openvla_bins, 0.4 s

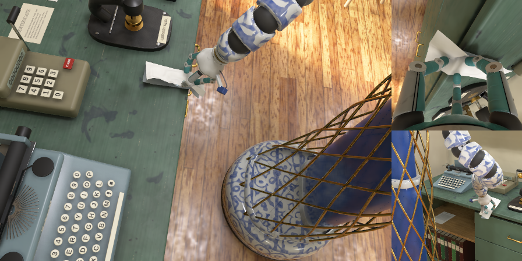R -16 -164 1043, -56 29 78, -82 -33 -47, 37, tips 0 -26 147, 22 14 147, -23 14 147. Camera 1664, 12 -41 -90

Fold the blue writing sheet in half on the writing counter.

128 128 128 129 128 128 66 128 128 128 129 127 128 128 128 127
